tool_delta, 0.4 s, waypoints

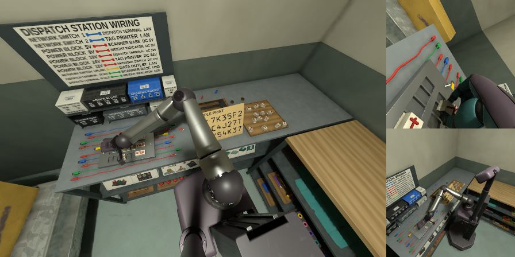R -482 719 337, -23 91 35, -96 -16 -22, 8, tips 15 31 124, 15 62 125, 6 45 63, -10 43 56, -22 42 50. Base. Camera 772, 0 83 57, 100 0 0

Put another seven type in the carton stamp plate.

R507497509499498500492t502515495i503485495m500499500r500499500l500500500 B500500500
